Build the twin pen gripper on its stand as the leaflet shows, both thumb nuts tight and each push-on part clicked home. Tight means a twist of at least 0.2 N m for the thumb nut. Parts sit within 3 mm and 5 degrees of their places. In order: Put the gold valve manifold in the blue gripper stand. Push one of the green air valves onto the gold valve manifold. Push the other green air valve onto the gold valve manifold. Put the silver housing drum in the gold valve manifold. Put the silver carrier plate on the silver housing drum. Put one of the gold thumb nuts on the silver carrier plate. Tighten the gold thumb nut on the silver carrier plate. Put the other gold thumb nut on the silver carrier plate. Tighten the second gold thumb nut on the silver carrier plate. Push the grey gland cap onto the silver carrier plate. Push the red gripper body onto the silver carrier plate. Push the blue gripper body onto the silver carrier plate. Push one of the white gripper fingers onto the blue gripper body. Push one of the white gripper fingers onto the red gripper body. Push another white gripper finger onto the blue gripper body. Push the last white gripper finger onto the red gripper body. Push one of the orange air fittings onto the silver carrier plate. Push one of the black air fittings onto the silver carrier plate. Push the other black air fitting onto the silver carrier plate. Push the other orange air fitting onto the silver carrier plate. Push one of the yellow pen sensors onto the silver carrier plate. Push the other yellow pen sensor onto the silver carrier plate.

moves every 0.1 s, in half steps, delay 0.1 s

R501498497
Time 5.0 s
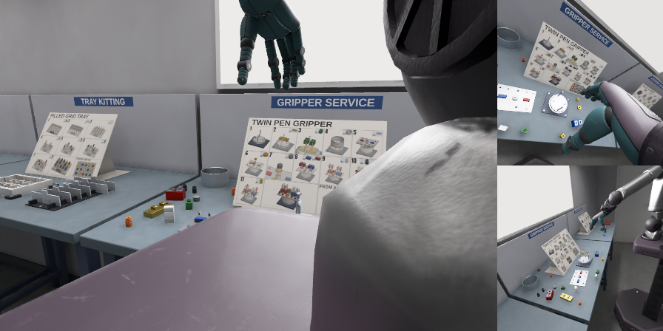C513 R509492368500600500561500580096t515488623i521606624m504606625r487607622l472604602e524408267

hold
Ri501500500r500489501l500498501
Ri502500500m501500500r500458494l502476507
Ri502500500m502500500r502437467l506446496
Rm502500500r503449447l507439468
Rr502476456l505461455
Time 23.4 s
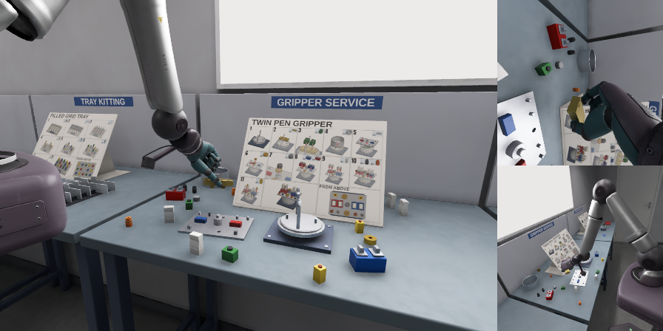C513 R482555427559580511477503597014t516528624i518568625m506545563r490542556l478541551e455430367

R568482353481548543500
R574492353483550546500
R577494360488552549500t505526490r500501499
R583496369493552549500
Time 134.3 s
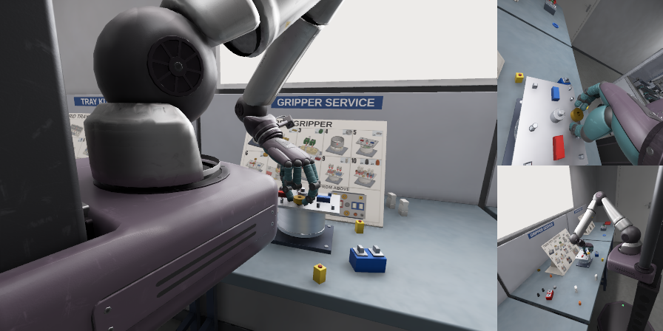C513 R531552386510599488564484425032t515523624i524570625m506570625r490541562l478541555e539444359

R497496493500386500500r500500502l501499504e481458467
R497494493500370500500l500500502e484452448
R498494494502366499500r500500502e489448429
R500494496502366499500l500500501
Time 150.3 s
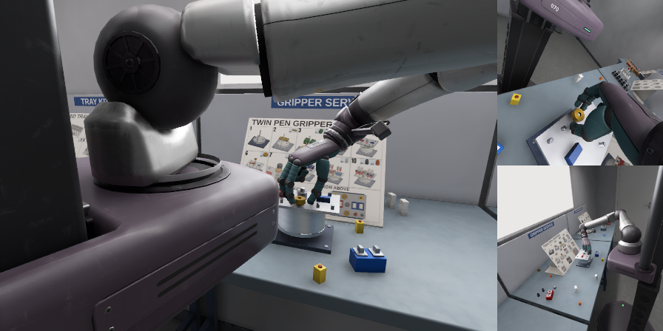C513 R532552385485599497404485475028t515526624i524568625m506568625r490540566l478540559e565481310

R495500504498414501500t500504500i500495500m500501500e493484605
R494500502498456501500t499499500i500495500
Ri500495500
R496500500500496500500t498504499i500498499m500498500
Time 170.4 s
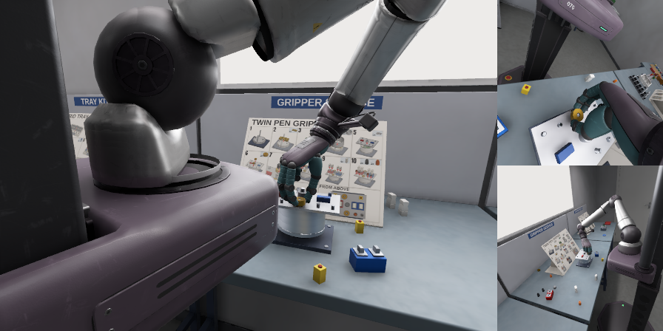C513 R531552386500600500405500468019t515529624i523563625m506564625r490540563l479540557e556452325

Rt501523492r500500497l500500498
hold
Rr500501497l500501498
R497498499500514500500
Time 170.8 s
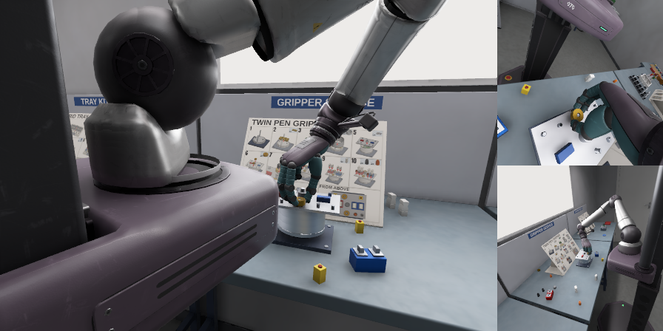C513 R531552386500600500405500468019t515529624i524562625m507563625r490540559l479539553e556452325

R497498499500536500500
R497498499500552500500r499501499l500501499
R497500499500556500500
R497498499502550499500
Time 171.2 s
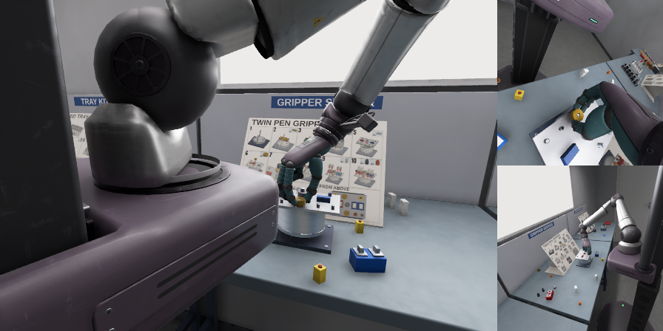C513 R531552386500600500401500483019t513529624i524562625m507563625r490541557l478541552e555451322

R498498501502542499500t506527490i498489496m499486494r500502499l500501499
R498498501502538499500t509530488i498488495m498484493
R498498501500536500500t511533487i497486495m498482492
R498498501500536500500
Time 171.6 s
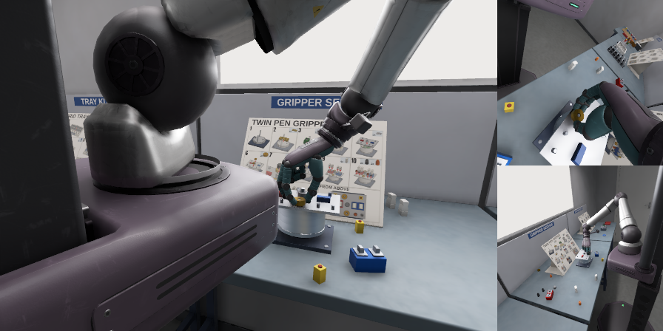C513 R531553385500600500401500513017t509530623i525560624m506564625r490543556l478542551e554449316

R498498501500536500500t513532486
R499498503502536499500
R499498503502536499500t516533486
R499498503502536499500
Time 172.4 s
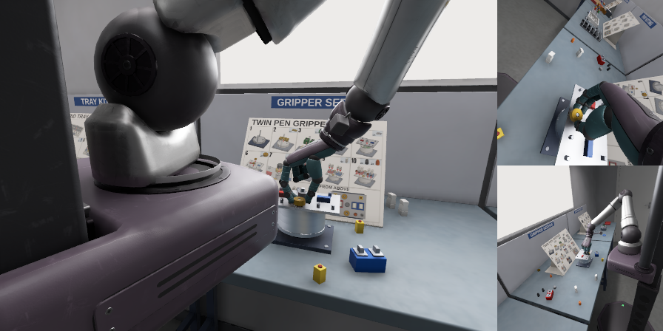C513 R531553386500600500414500552015t507531623i524562625m505561624r490543556l478542551e550444308

R498498494499546498500
R498498496499552498500t521532486
R498498494500558500500i495482493
R494498492500548500500t521530486i495480492
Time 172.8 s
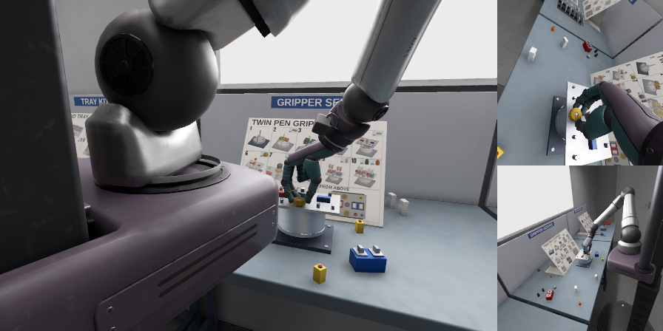C513 R532553387500600500432500573012t508533623i525563625m506558623r490543556l478542551e547441305

R491498489500530500500
Rt509527488i499483494m500494497
R486498488
R486498488t510529487i498479493m500492497
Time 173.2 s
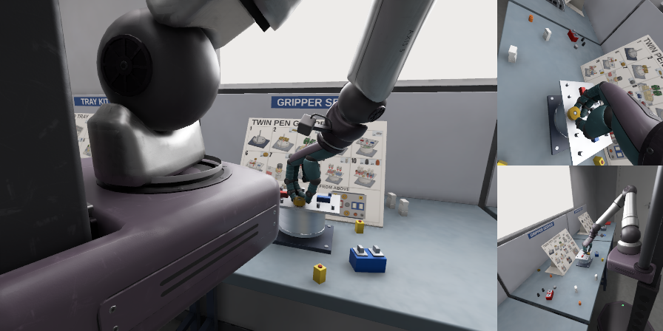C513 R532553387501600501446500584005t507538621i523564625m506553621r490543556l478542551e544438303

Rt512525489
Rt512519492i497482494m500494498r500500501l501499501
Rt509497502i499493497m500503501r500497503l500500503
Rt505480506i500503499m500513502r500496506l501498507
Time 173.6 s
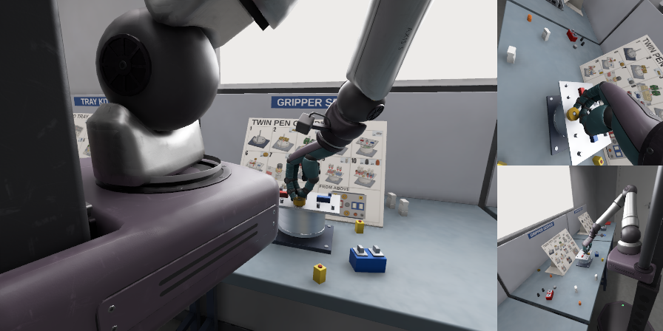C513 R532552387501600501447500585000t508549617i524563626m506554622r490543556l478542551e543438303

Rt505475507i500506499m500516503r500498505l501498507
Rt506471508i500507500m500516503r500500504
Rt510469507i500505500m500506501r500500502l500499503
Rt513469506i500501500r500500502
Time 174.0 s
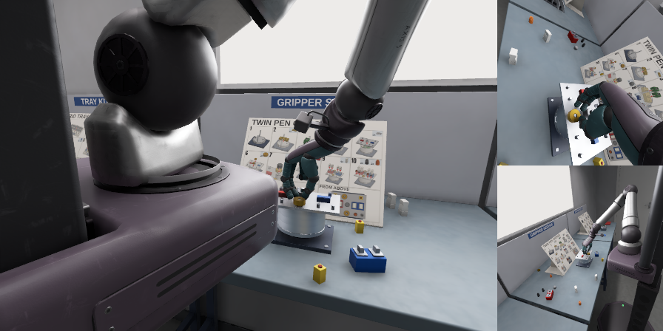C513 R531551387501600501446500584012t504542619i524568625m506569625r490540562l479540558e543437303

Rt517472504r500500502
Rt506496501m500499500r500500502
Rt499509500r500500502
Rt495513500
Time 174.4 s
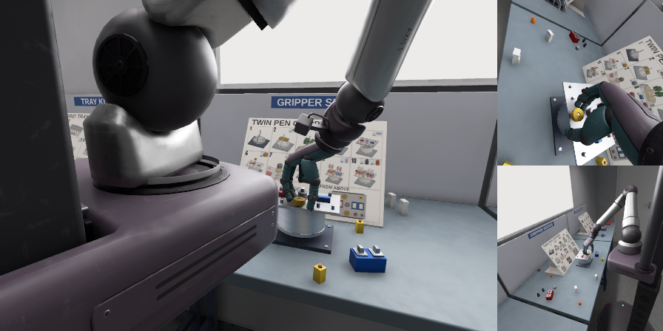C513 R531553386500600500446500584044t520511625i524569625m506570625r490540565l478539560e544438303

hold
hold
hold
hold
R497486499
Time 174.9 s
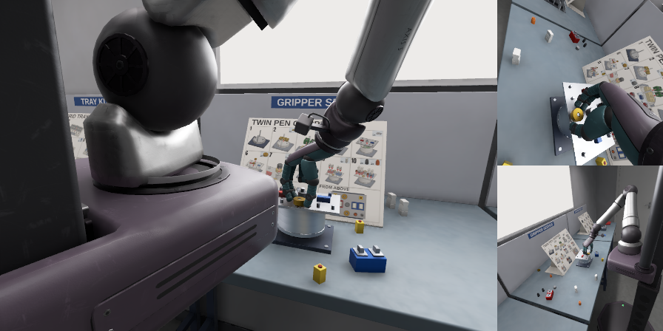C513 R531552386500600500446500584031t515524625i524569625m506570626r490540566l478539560e544438303

R497472499
R497464499
R497466499
R497476499
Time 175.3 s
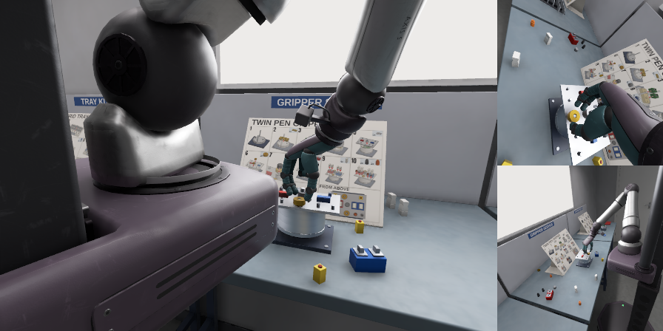C513 R531549386500600500446500584031t515524625i524569625m506570626r490540566l478539560e541436302

R499488498
hold
hold
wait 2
Rt500499500i500502501m500499499
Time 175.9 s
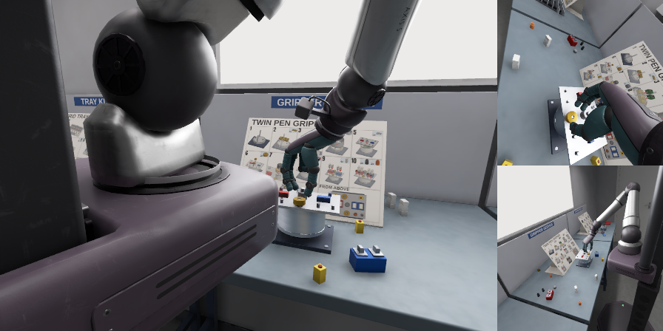C513 R531546386500600500446500584031t515524625i524569625m506570626r490540566l478539560e539434301

Rt500492501i499511502m499491494
Rt499479501i496523502m499478478
Rt500470499i493530498m500478463
Rt500472497i493524496m500484459
Ri496514497m500496474
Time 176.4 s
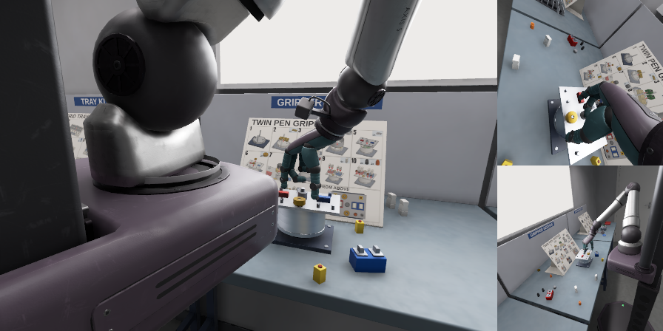C513 R531546386500600500446500584057t515499625i519597626m505546595r490540566l478539560e539434301

Ri497505498m501498490
Rm500500495
hold
Ri500501500
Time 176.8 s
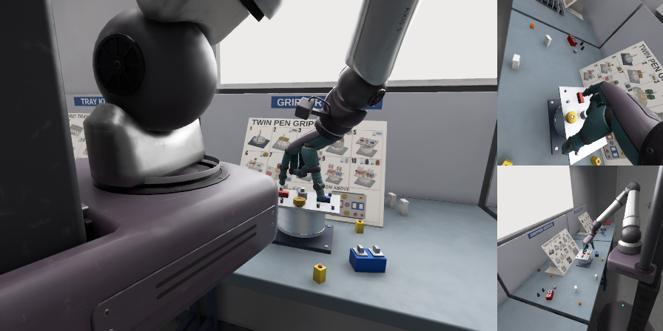C513 R531546386500600500446500584071t515488623i515605623m506543577r490540566l478539560e539434301

hold
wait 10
R485494511499506503500t500509502i500484502
R467490525499512503500t500512502i500482502
R442490547497522503500t500514501i500485501
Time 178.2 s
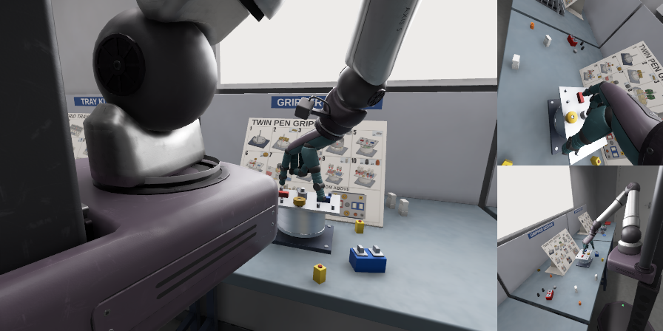C513 R531546386500600500446500584069t515489623i515602624m506544574r490540566l478539560e539434301

R421496564498530505500t500511500i500488500
R400504582497542508500t500509500i500488500
R388510594498550510500t500511500i500488500
R381514597497558512500t500511500i500495500
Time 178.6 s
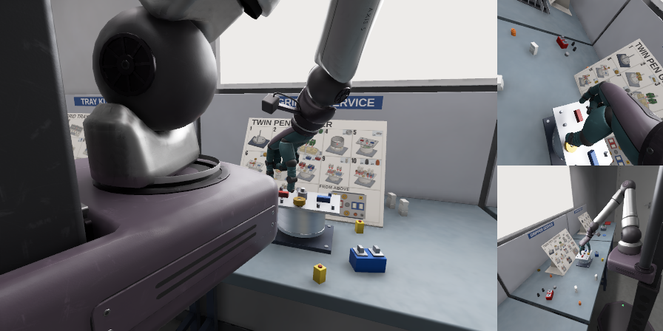C513 R519545396496600498460500592043t515505625i515582626m506544574r490540566l478539560e537429313

R381514599499564513500t500509500i500495500
R382514601499568513500t500509500i500496500e433486659
R386514605502572514500t500504499i500491499e423498659
R392516614502574514500t500501500i500498500e421514656
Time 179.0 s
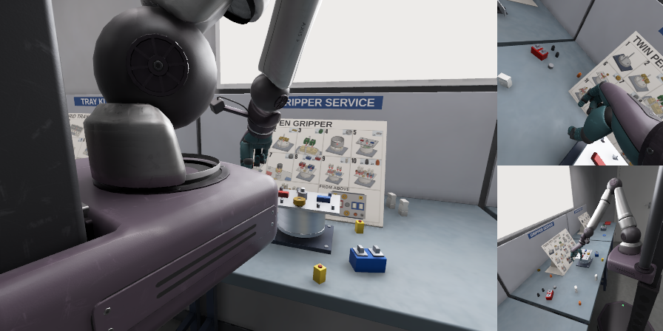C513 R498548414488599499495500600027t515517625i515574626m506543574r490540566l478539560e529425339

R401516623504578515500t501507499i501493499
R414518630506578515500t502518496i502484496m501500497r500501498l501500497
R429520635508580514500t500502500i499502500m501500500r500501500l501500500
R448520642510580513500m500500501r500500501e446576623
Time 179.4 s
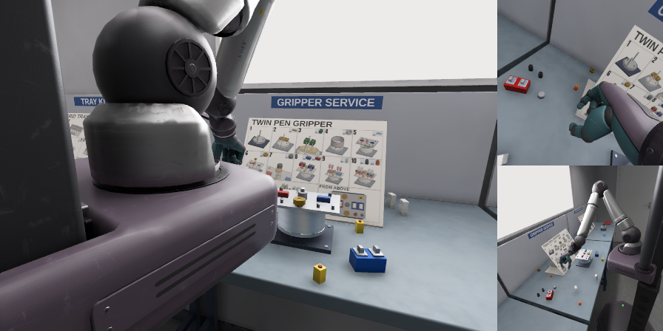C513 R481551435480598508539500592013t516526624i516565624m506543573r490540565l479539559e516429365

R465520648512580512500
R487520652513578510500
R505520653513576510500i500501500
R522520654514574507500
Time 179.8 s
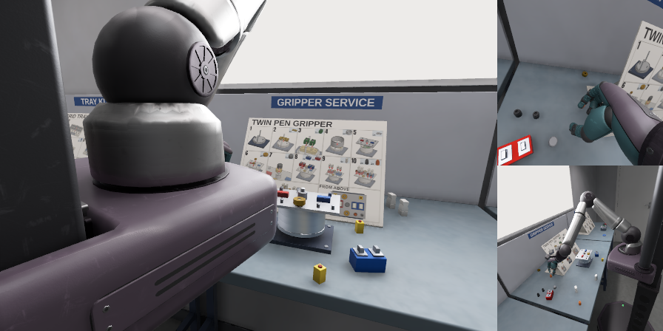C513 R474554458480596521573500569020t515522624i515572625m506543574r490540566l479539560e507442385

R537520652516572506500
R552522647515570504500
R568524638514566503500
R594526603513560501500
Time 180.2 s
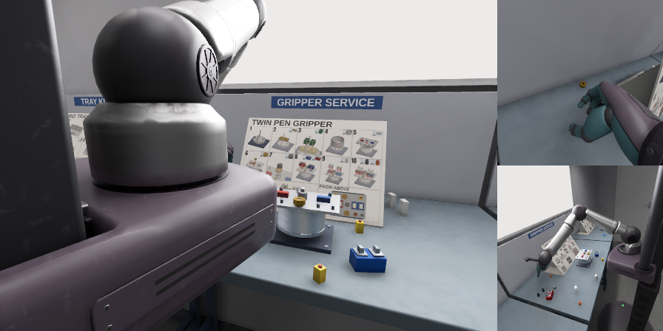C513 R479558488490592537596500526021t515522624i515572625m506543574r490540566l479539560e498460398

R617528561513552501500
R626526515513540499500
R618526486508528499500
R588526477506516498500
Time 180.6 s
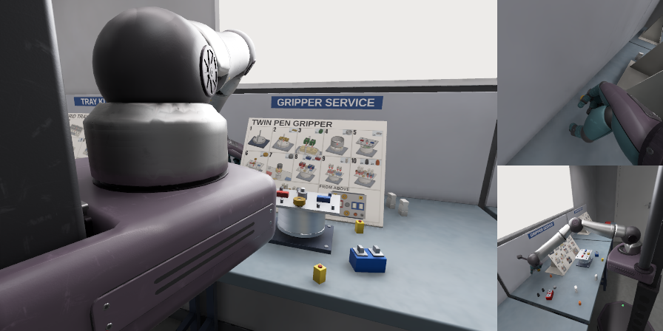C513 R497563502502589545600500494021t515522624i515572625m506543574r490540566l479539560e495476404

R560528478
R531520487
hold
hold
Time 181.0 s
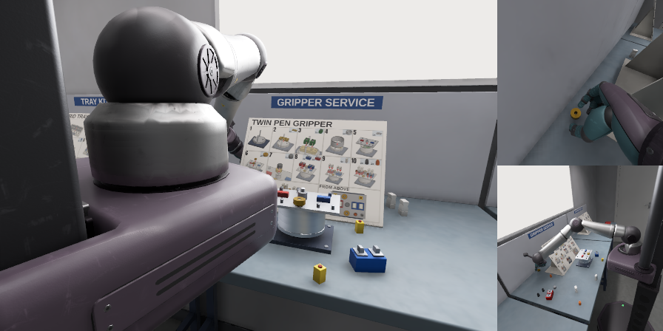C513 R509568499506588546599500487021t515522624i515572625m506543574r490540566l479539560e501478403

R501498497
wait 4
R503496497
hold
hold
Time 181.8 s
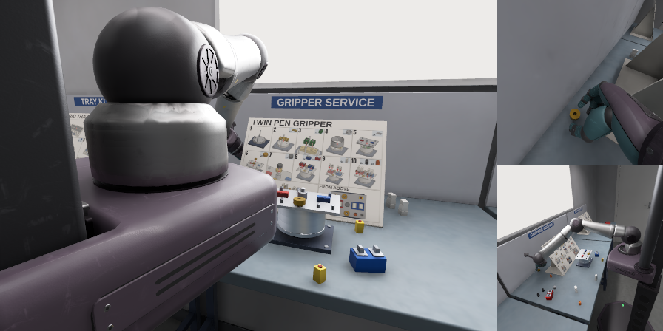C513 R510568498506588546599500487021t515522624i515572625m506543574r490540566l479539560e501478403

hold
R511502500
R519508505
R522520506
R515530504
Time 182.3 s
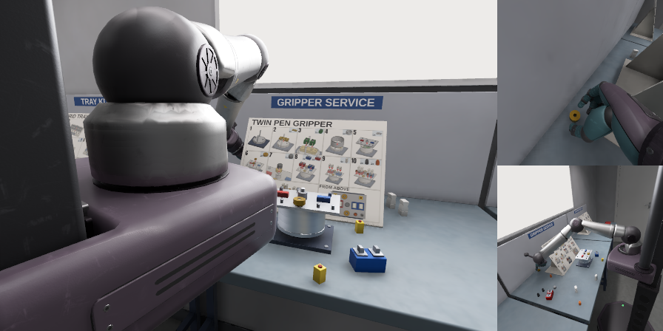C513 R511568499506588546599499487021t515522624i515572625m506543574r490540566l479539560e502478403

R509534501
R503530497t500505500i500496500
R501522497
R500516496t500505500i500496500
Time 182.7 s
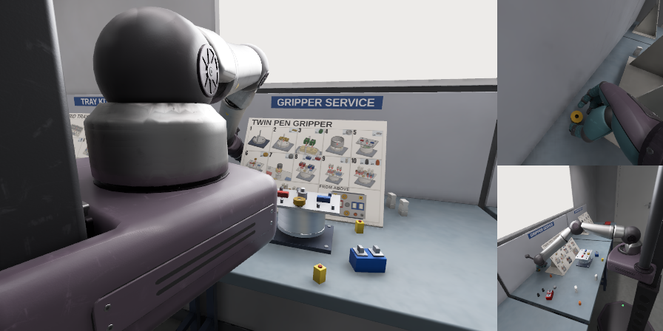C513 R513574500506588546599500487020t515522624i515572625m506543574r490540566l479539560e502483404

R499508498t500504500i500495500
Rt500504500
Rt500504500i500495500
Rt500503499i500497499r500500499
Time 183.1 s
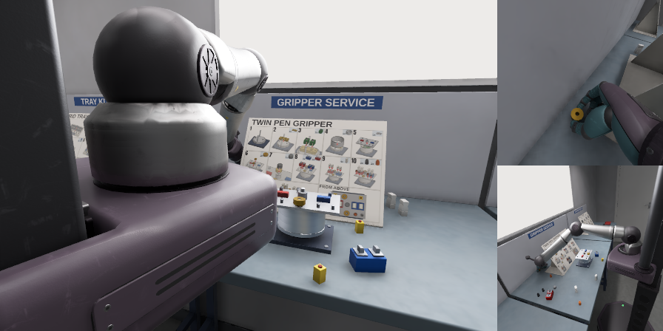C513 R513576500506588547599500487013t515528625i515567626m506543574r490540566l479539560e501485404

Rt501508497i501491497m500500498r500500497l500500498
Rt501514496i502486496m500500497l500500497
Rm500500497r500500497
R501494497m500500497r500500497l501500497
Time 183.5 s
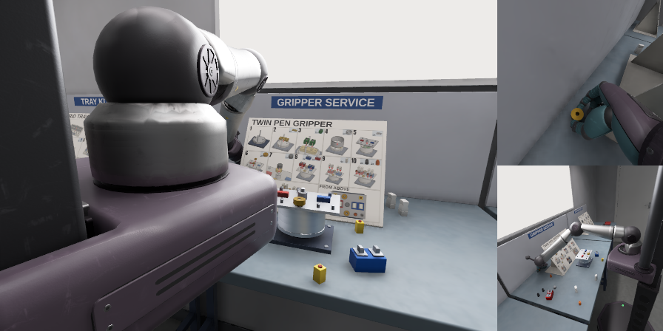C513 R513576500506588546599500487011t515529624i515565625m506544572r490540564l479539558e501485404

R499478498m500500497r500500497
R493460499m500500497r500500497l501501498
R468442507m500500497r500500497l500500498
R439438515
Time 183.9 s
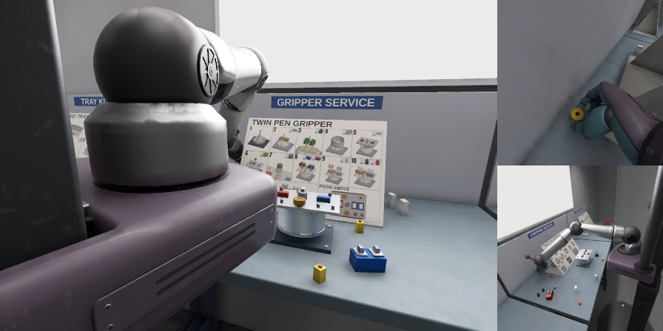C513 R513574500506588547599500487011t515529624i516565625m506544569r490540561l480539555e501483404

R401446523m500500497r500501497l500500498
R376456516
R373464478m500500497
R385466430m500501498r499501499l500501499
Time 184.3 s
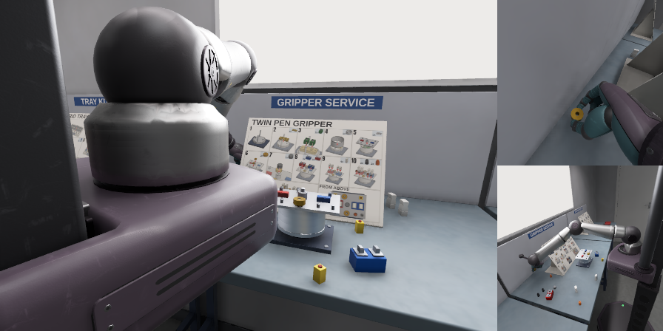C513 R499565503506588546599500487011t515529624i516565625m506544565r491540558l479540553e493481405

R414468385
R434470361501498502500
R453476350m500501499r500502499l500501499
R466478345
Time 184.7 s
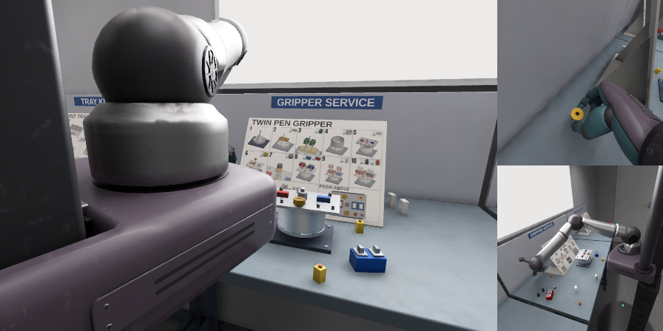C513 R481560489506588547599500488011t515529624i515565625m506545563r490541557l479541552e491468403

R482478342
R497476340
R519476342
R540476346
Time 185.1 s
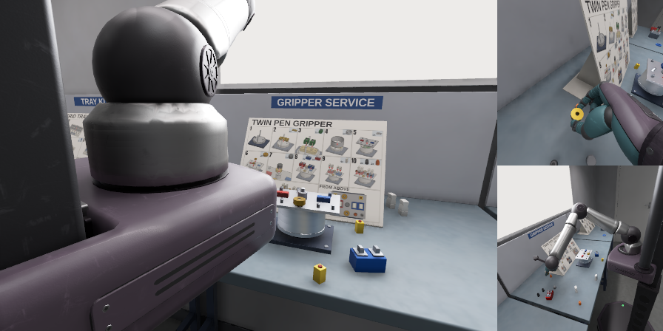C513 R477556463505588548599500489011t515529624i515565625m506545563r490543556l478541551e494452395

R565476357
R587476367
R606478381
R619480392
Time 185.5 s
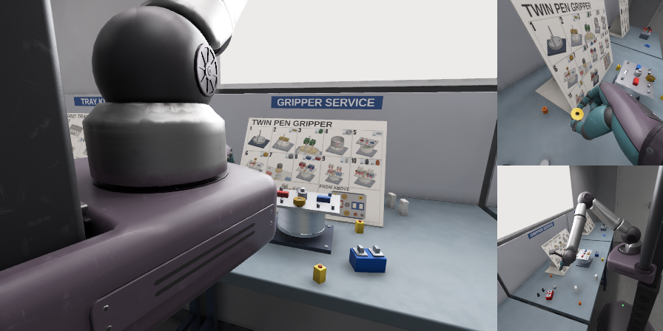C513 R485552438505588547599500489011t515529624i515565625m506545563r490543556l478541551e500439384

R629480405
R635480414
R635480420e545452402
R630482422
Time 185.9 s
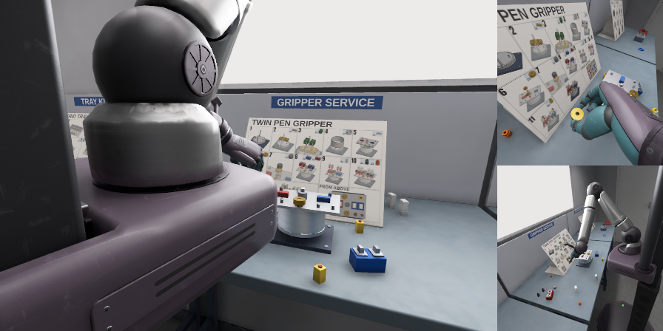C513 R503549423505588547599500488011t515529624i515565625m506545563r490543556l478541551e509428369

R618486430499500498500
R600492440
R576502454
R552508469
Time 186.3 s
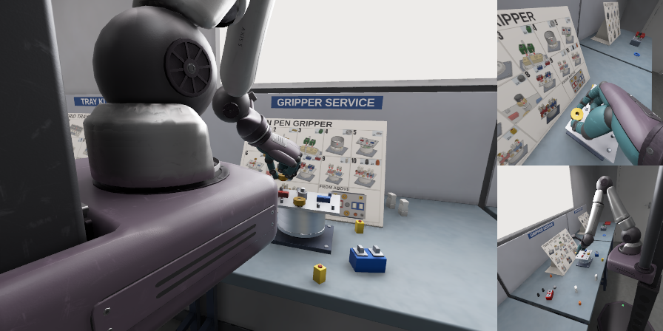C513 R527546409505588547599500489011t515529624i515565625m506545563r490543556l478541551e514422354

R529510481
hold
hold
hold
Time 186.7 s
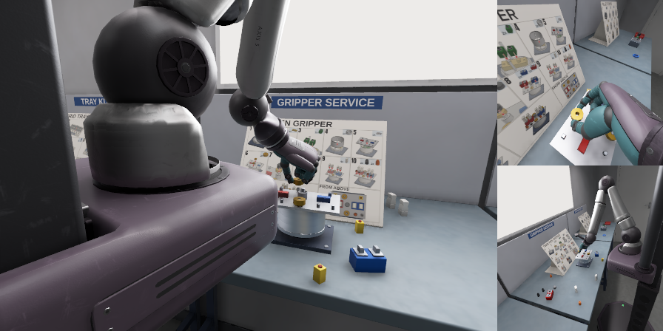C513 R534548406505588547599500489011t515529624i515565625m506545563r490543556l478541551e517422352

R500502496501500502500
R500506496500500504500
R502508495
R501508497
R501510497
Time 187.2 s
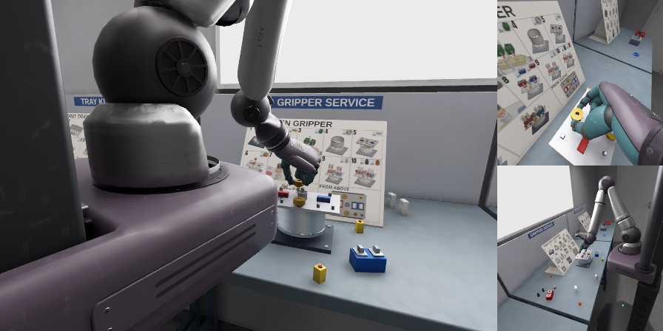C513 R534549405504588547599502488011t515529624i515565625m506545563r490543556l478541551e518423352

R499510498
R498508496
hold
hold
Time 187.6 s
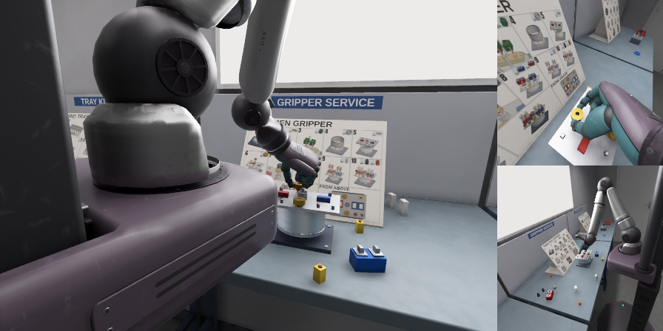C513 R534550405504588546599502489011t515529624i515565625m506545563r490543556l478541551e519424353

hold
hold
R499502498
R499506498
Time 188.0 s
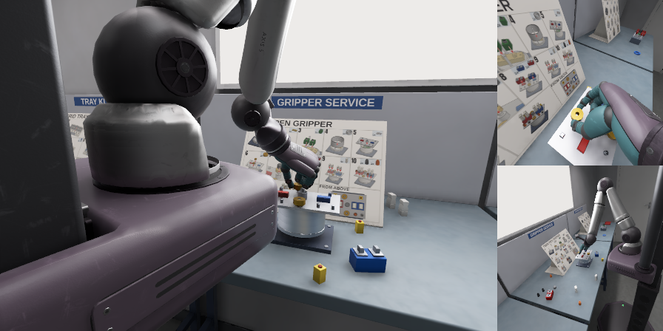C513 R534551405504588546599502488011t515529624i515565625m506545563r490543556l478541551e519424353

hold
hold
R501500497
hold
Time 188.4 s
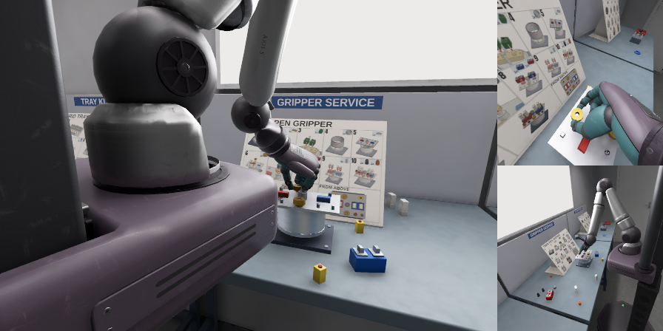C513 R534552405504588546599502488011t515529624i516565625m506545563r490543556l478541551e520425354

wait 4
R501500497
hold
hold
Rt501507498i501494498
Rt500501500i500501500
Rt500498500i500502500
R499500498t500496500i500504500
hold
hold
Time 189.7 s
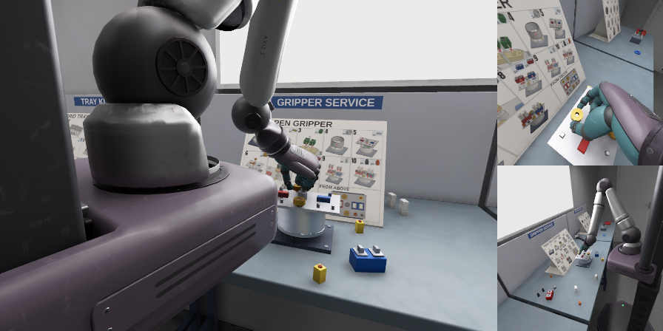C513 R534552405504588546599502488017t515525624i516568625m506545563r490543556l478541551e520425354

Rm500499505r500499502l501498502
Rt500499500m500499506r500498506l500498505
Rm500500506r500499504l500499504
Ri500501500m500500506r500499503l500499503
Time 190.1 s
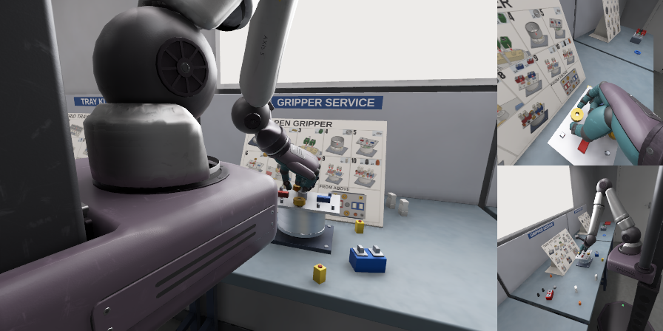C513 R534552405504588546599502488018t515524624i516569625m506544567r490541560l478539554e520426354

Ri499501500m500499505r500498503l500500502
Rm500499504r500498504
Rm500500502l501500502
Rr500500502l501500502
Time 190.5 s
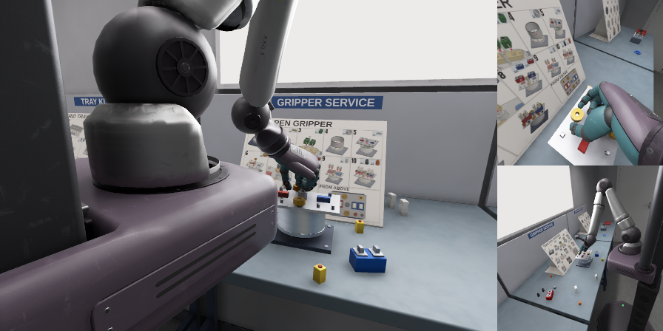C513 R534552405504588546599502488019t515523624i515571625m506543573r490539563l478539557e520426354

R501492497m500500501
R501480497r500501501l500500502
R499468498r500501501
R498464496
R498470496
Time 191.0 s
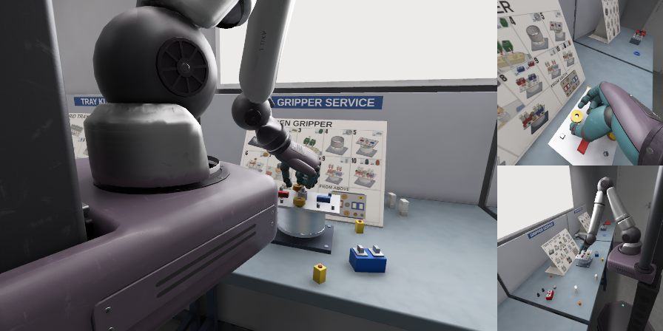C513 R535549405504588547599502488019t515523624i515571625m506543574r490540566l479539559e518423352

hold
hold
hold
hold
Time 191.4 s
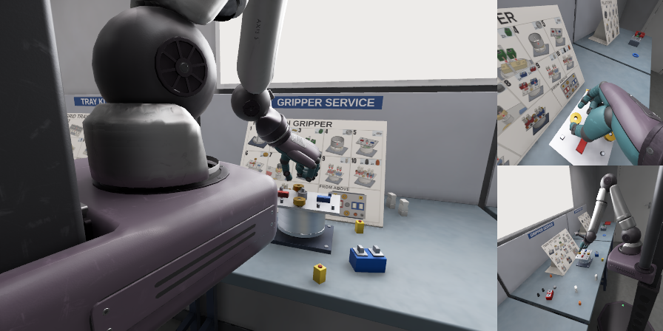C513 R534546405504588546599502489019t515523624i515571625m506543574r490540566l479539560e515420349

R499498498t500499500i500501501m500500501
Rt500492501i501510502m499501511
Rt500479502i503521502m498513534
Rt500470500i506529499m498541547
Rt500473497i504523497m500554538
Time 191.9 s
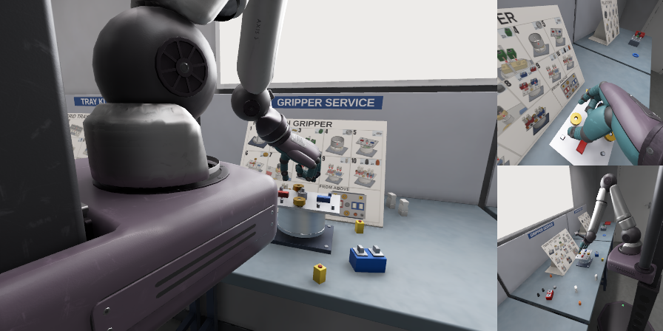C513 R534546405504588546599502488033t515515626i516581627m506544588r490540566l479539560e515420349

Ri506514497m502549517
Rm502528502
hold
hold
